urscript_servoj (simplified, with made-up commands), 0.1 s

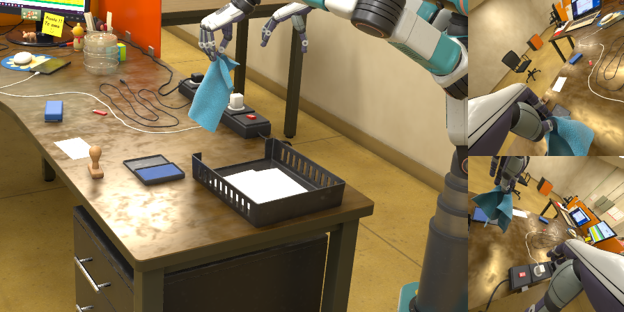R joints 122 13 -86 97 -105 92 -97, 547 79 271, 0 0 -100, 100 0 0, 93, tips 15 -10 122, 21 103 119, 4 105 123, -13 105 119, -28 101 98. L joints -36 139 51 80 93 -66 54, 679 299 289, 0 0 -100, -94 -34 0, 0, tips 15 -41 122, 20 -56 121, 4 -55 122, -12 -51 120, -28 -52 107. Torso joints 244. Camera 167 2120 858, 22 -89 -41, -96 -26 5
right: servoj([2.1281, 0.2334, -1.5008, 1.6885, -1.8247, 1.6079, -1.7007])
right: rq_move(0)
right: set_thumb([0.015, -0.010, 0.122])
right: set_index([0.021, 0.103, 0.119])
right: set_middle([0.004, 0.105, 0.123])
right: set_ring([-0.013, 0.105, 0.119])
right: set_little([-0.028, 0.101, 0.098])
left: servoj([-0.6227, 2.4317, 0.8872, 1.3973, 1.6286, -1.1504, 0.9458])
left: rq_move(255)
left: set_thumb([0.015, -0.041, 0.122])
left: set_index([0.020, -0.056, 0.121])
left: set_middle([0.004, -0.055, 0.122])
left: set_ring([-0.012, -0.051, 0.120])
left: set_little([-0.028, -0.052, 0.107])
set_torso([0.244])

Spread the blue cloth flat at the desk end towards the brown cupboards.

left: set_thumb([0.017, -0.061, 0.113])
left: set_index([0.020, -0.048, 0.119])
left: set_middle([0.004, -0.050, 0.120])
